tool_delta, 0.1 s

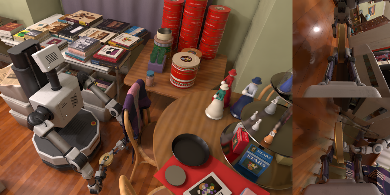R -283 1528 819, 15 11 98, -40 -90 16, 44. L -237 1525 911, -66 16 -73, -42 -89 18, 17. Camera 1671, 3 68 73, 100 -4 0

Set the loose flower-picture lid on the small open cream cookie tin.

R500500486500500500500 L500500500500500500483
